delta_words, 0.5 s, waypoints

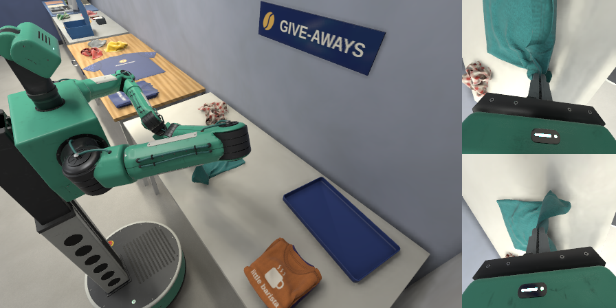R -171 788 810, 30 91 28, -73 40 -55, 2. L -310 831 966, 33 90 27, -71 43 -56, 2. Base. Camera 950, 0 69 73, 100 0 0

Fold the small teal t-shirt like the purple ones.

R right 10 near 20 tipaway 3 tipleft 2 open 2 L right 10 down 40 near 51 tipaway 1 tipright 2 close 2 B500500500
